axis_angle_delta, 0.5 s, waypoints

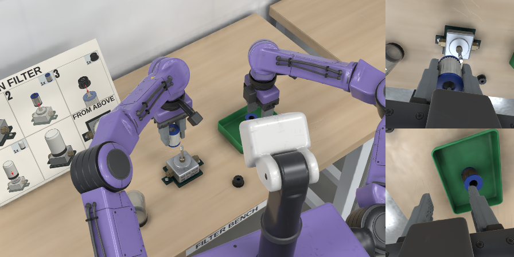R 564 -259 112, 0 0 -100, 100 9 0, 56. L 553 -6 162, 0 0 -100, 14 -99 0, 34. Base. Camera -369 321 1300, 61 -25 -75, -40 -92 -2

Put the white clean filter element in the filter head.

right position: 0.1 0.0 0.0
left position: 0.0 -2.3 -1.5; rotation: -0.07 -0.14 0.99 2.3; gripper: 2.8
